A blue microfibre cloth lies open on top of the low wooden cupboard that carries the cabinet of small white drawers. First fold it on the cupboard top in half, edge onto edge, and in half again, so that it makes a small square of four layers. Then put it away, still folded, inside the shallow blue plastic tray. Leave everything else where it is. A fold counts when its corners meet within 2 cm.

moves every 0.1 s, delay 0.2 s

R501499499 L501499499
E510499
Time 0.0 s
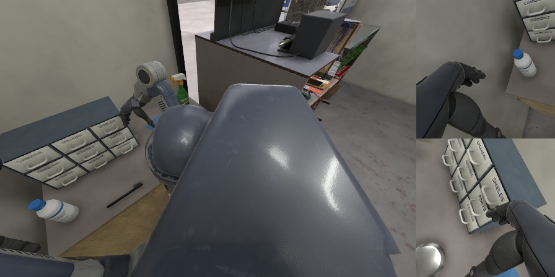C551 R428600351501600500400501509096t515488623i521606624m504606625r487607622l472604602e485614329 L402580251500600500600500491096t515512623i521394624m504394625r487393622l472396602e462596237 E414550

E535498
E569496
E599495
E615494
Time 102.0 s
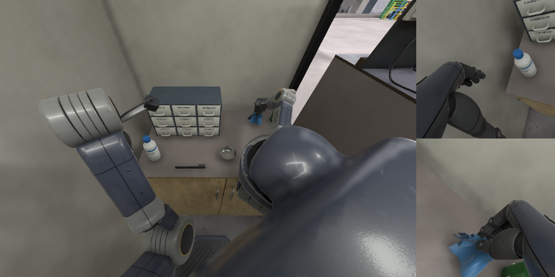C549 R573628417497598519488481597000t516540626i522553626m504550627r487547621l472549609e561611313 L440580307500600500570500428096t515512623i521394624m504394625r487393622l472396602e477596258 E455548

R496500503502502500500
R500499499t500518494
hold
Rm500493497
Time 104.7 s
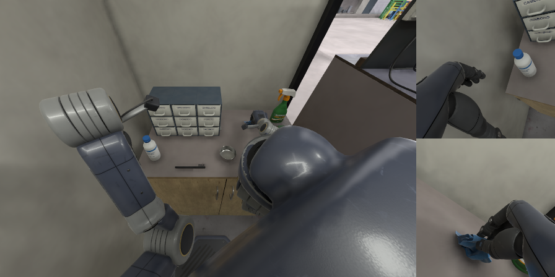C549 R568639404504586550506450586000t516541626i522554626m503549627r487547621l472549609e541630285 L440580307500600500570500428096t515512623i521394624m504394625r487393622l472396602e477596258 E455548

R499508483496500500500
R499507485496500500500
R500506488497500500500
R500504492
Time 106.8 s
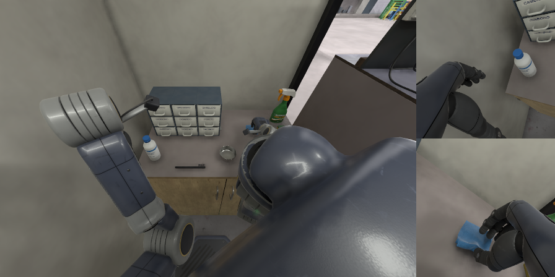C549 R567640392503592539506461592024t515527624i521566625m504566625r488566621l472569609e538632281 L440580307500600500570500428096t515512623i521394624m504394625r487393622l472396602e477596258 E455548

R502487497491511501500
R503488498491513502500
R503490498491514502500
R504491497491515502500
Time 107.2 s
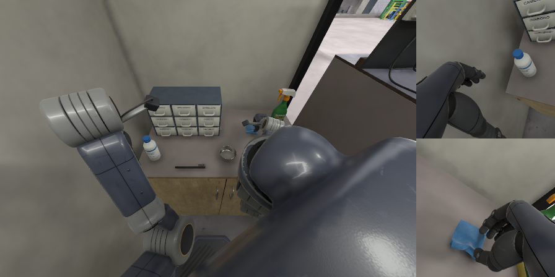C549 R568634391505597525521474594024t515527624i521566625m504566625r488567621l472569609e541630288 L440580307500600500570500428096t515512623i521394624m504394625r487393622l472396602e477596258 E455548

R504492497491515503500
R505492497492515503500
R506493496493516503500e508492516
R506494496494516503500
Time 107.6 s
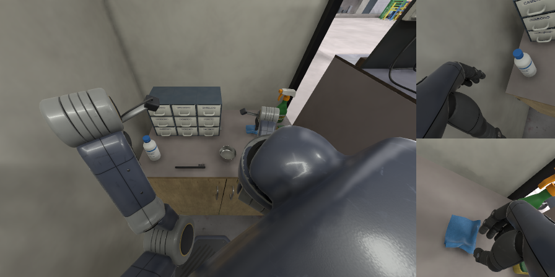C549 R570631389505599513540487590024t515527624i521566625m504566625r488567621l472569609e544628294 L440580307500600500570500428096t515512623i521394624m504394625r487393622l472396602e477596258 E455548

R507495496494516503500
R508496495494515504500
R506497496496512503500
hold
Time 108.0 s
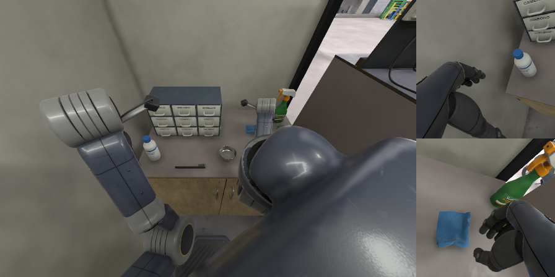C549 R572629388502600502562497578024t515527624i521566625m504566625r488567621l472569609e546624301 L440580307500600500570500428096t515512623i521394624m504394625r487393622l472396602e477596258 E455548

hold
R500499498500500500500
hold
R499500499500504500500t500494500i500506500m500506500r500506500l500506500
R498501500500511500500
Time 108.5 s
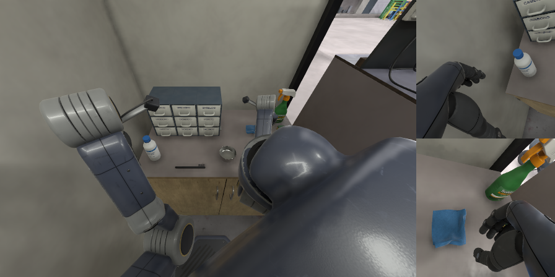C549 R573629387500600500568500573024t515527624i521566625m504566625r488567621l472569609e547623304 L440580307500600500570500428096t515512623i521394624m504394625r487393622l472396602e477596258 E455548

R496501501500516500500
R495501501500518500500r500502500
R496502501500518500500
R496502501500518500500
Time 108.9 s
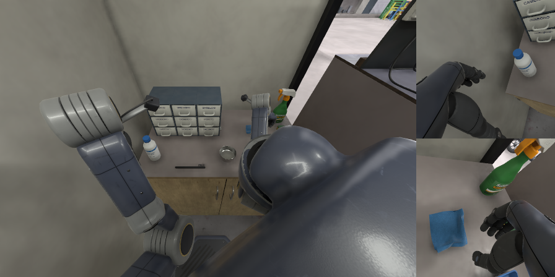C549 R572630388500600500582501557036t515522624i521572625m504572625r488572621l472574609e545622307 L440580307500600500570500428096t515512623i521394624m504394625r487393622l472396602e477596258 E455548

R496502501500518500500
R496502501500518500500
R496503501500518500500
R496504501500518500500
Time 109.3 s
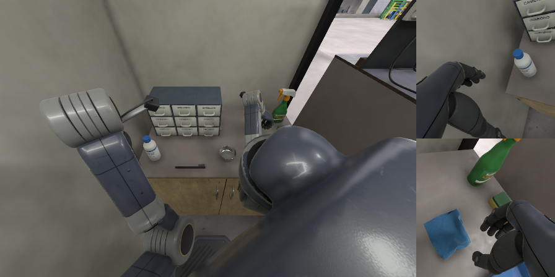C549 R571631389500600500594501535036t515521624i521572625m504572625r488573621l472574609e543620310 L440580307500600500570500428096t515512623i521394624m504394625r487393622l472396602e477596258 E455548

R496504501500518500500e498491513
R496504501500518500500
R496505501500518500500
R495505502500517500500
